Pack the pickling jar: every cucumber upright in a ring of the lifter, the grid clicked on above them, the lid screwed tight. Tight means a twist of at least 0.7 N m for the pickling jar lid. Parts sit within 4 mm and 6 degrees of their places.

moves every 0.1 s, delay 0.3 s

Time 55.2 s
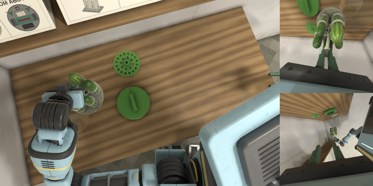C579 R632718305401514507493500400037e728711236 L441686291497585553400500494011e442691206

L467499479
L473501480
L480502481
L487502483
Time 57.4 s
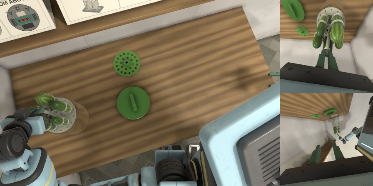C579 R632718305401514507493500400037e728711236 L414688274497585553400500494011e444694196

L500506500
L500503499
L501500499
hold
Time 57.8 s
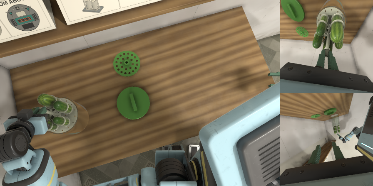C579 R632718305401514507493500400037e728711236 L415692274497585553400500494011e445696194

hold
L501507499501500501500
L501517499
L500528498
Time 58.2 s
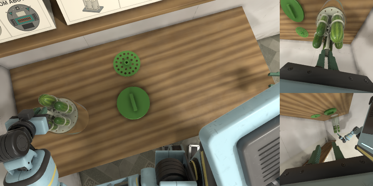C579 R632718305401514507493500400037e728711236 L415693274497585553400500494011e445696193

L500535499e508512485
L500542499e509515485
L501544499e509515487
L502544499e509514488
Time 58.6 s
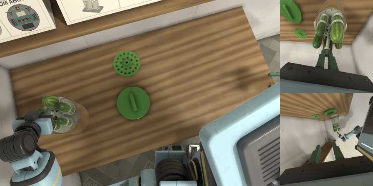C579 R632718305401514507493500400037e728711236 L415703274496584553400499494011e447699189

L502541499
L502538498
L502530498
L501523499
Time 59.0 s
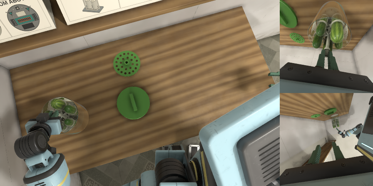C579 R632718305401514507493500400037e728711236 L415723274496584553400499494011e451705182

L501516499e502506500
L500510499
L500505499
L500501499
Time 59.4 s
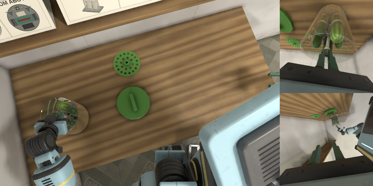C579 R632718305401514507493500400037e728711236 L415735274496584553400499494011e454708179

L501502500500500500525
hold
L501501500
hold
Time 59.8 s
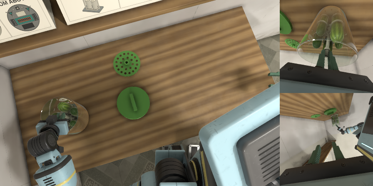C579 R632718305401514507493500400037e728711236 L415739273496585553400499494011e454710178

hold
hold
hold
hold
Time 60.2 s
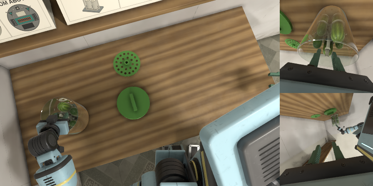C579 R632718305401514507493500400037e728711236 L415740274496585553400499494036e454710178

hold
L499501500
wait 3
L502486491500500500516
L505471484
L513464490498500500500e500493496
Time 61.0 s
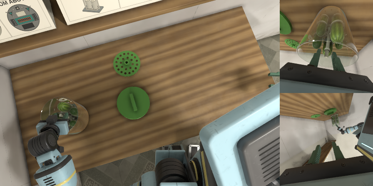C579 R632718305401514507493500400037e728711236 L415740273496585553400499494036e454710178

L521467505496500500500e492490509
L529478524493500499500e484483521
L536491538491500499500e479479533
L539500545490500499500e478478540
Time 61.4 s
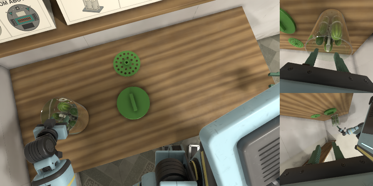C579 R632718305401514507493500400037e728711236 L417730269496585552400499493052e455708176

L540504546490500499500e479476547
L538508546490500499500e483478551
L538511547491500499500
L537514548491500499500
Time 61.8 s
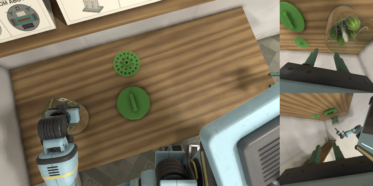C579 R632717305401514507493500400037e728711236 L432724283496591541400499493052e447700189

L537518547491501499500
L535518546491500499500
L534520544491500499500
L534524544492500499500
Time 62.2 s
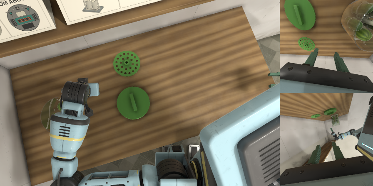C579 R632718305401514507493500400037e728711236 L449729304497596527400499493052e441689213

L534527544492500499500
L533532542493500499500
L531535538494500500500e528501557
L527538534495500500500
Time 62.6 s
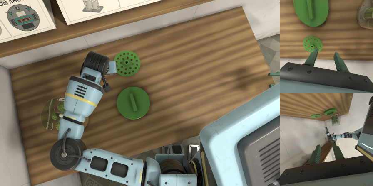C579 R632718305401514507493500400037e728711236 L464738323499599514400500493052e444682241

L522538528496500500500
L515537519497500499500
L508533513
L503528507
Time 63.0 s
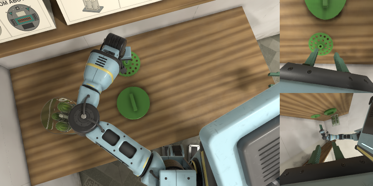C579 R632718305401514507493500400037e728711236 L478754340499600503400499493052e457683266

L501523503
L500514501
L500504500
hold
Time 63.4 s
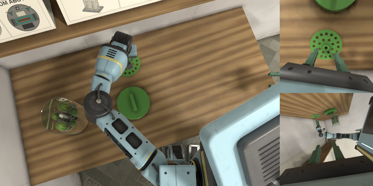C579 R632718305401514507493500400037e728711236 L483768346500600500400500493052e464689275

hold
L500509500
L500518501
L500521501e506507506
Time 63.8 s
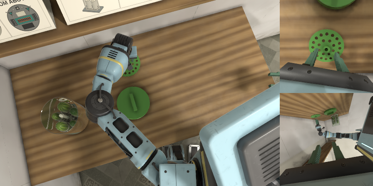C579 R632718305401514507493500400037e728711236 L483772346500600500400500493052e465691275

L499519501
L499514500500500500500
L500510500
L500505500
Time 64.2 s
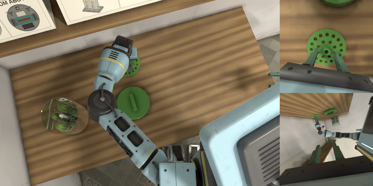C579 R632718305401514507493500400037e728711236 L483778346500600500400500493052e466694277

hold
L500501500
L500500500500500500460
L500500500500500500460
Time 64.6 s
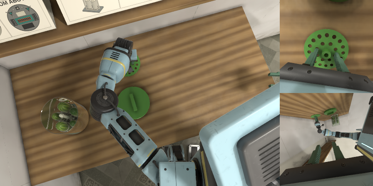C579 R632718305401514507493500400037e728711236 L483782346500600500400500493052e468696277

L500500500500500500460
L500500500500500500468
hold
hold
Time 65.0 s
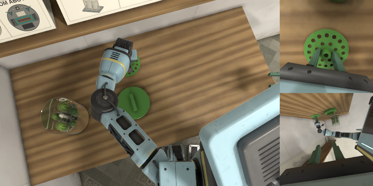C579 R632718305401514507493500400037e728711236 L483783346500600500400500493032e468696277

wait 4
L499483499
L498465498
L496451495500501500500
L492448489e484474484
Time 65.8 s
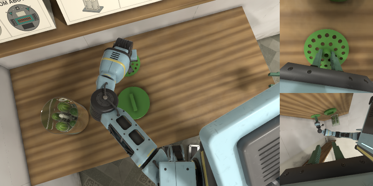C579 R632718305401514507493500400037e728711236 L483782346500600500400500493027e468696277

L484446483500503500500e480474477
L478448477499505500500e478479470
L471453469499506500500e476484463
L468460464499507500500
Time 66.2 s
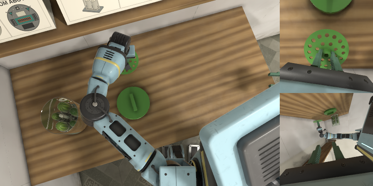C579 R632718305401514507493500400037e728711236 L480761343500600501400500495027e462687272

L465465459500508500500
L463470456499509500500
L461474455499510500500
L460478454499510500500
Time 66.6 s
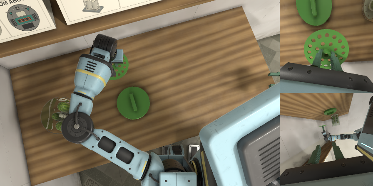C579 R632718305401514507493500400037e728711236 L467741330500600501400500505027e451680257

L458485454499510500500
L456489453499510500500
L456490452500510500500
L458492452500510500500
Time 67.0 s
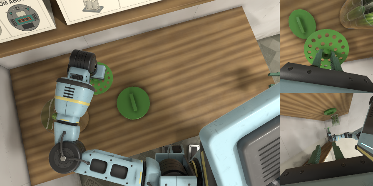C579 R632718305401514507493500400037e728711236 L450731310500600500402500519027e443682236

L460495453499510500500e502515463
L463498458499509501500e503514470
L467501465500507501500e503512477
L471503472500505500500e503508482
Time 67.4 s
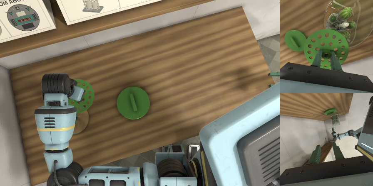C579 R632718305401514507493500400037e728711236 L431727290500600501406500534027e441688216

L479507479499504500500
L486509486
L492507492500501501500
hold
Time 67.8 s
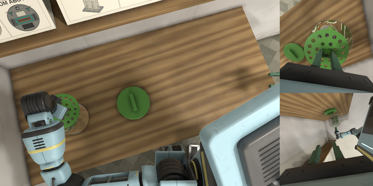C579 R632718305401514507493500400037e728711236 L418728275500600500410500543027e442693205

hold
hold
hold
L500505500
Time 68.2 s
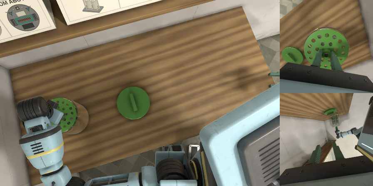C579 R632718305401514507493500400037e728711236 L415730272500600500410499544027e443694202

L500510499
L500509499
L500505500
L500504500
L499505500
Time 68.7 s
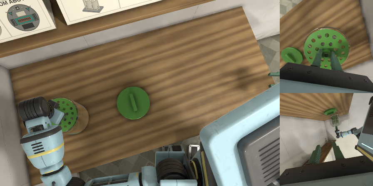C579 R632718305401514507493500400037e728711236 L415732272499600500410499544027e443694202

L499505500
L500504500
hold
hold
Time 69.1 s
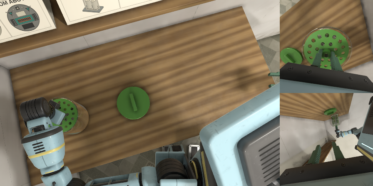C579 R632718305401514507493500400037e728711236 L415735272499600500410499544027e443694202

hold
L499503500
L499507500
L500508500
L501507500
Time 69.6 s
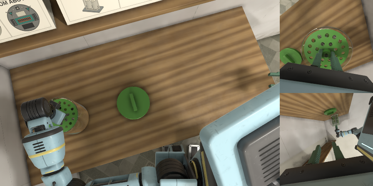C579 R632718305401514507493500400037e728711236 L415736272499600500410499544027e443694201

L501507500
L500506500
L500505500
L500505500
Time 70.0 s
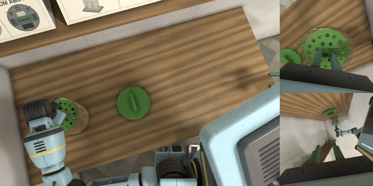C579 R632718305401514507493500400037e728711236 L415739272499600500410499544027e443694201

hold
L500505500
hold
hold
L500503500
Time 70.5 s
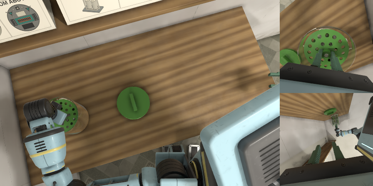C579 R632718305401514507493500400037e728711236 L415740272500600500410499544027e443694201

L500501500
L501500500
L501499501
hold
hold
L501500500500500500520
L500501500
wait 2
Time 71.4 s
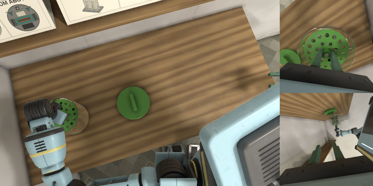C579 R632718305401514507493500400037e728711236 L415740272500600500410499544027e443694201

hold
hold
hold
L500483501500500500496e499501505
L502466503e498500509
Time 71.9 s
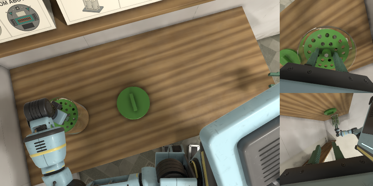C579 R632718305401514507493500400037e728711236 L415740273500600500410500544047e443694201

L513459506500497500500e498497508
L526463508500494500500e497491506
L543475512500489500500
L557490515499485500500
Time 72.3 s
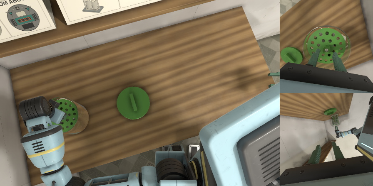C579 R632718305401514507493500400037e728711236 L415733273500600500410499544043e443694203

L562502516499483499500
L562511515500482499500
L560518514500482499500
L557523514500483499500
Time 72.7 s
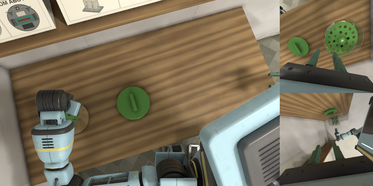C579 R632718305401514507493500400037e728711236 L432722278499600500405499530043e442691205

L555528514500483499500
L553532514500484499500
L551537514501485499500
L549541513501486499500
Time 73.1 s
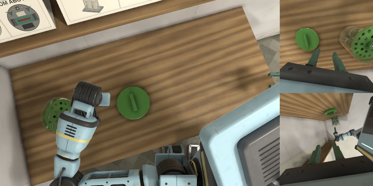C579 R632718305401514507493500400037e728711236 L461730284499600500400499501043e441689210

L542544511500489499500
L534545509500492499500
L524541506501494499500e504501527
L515536503501496499500
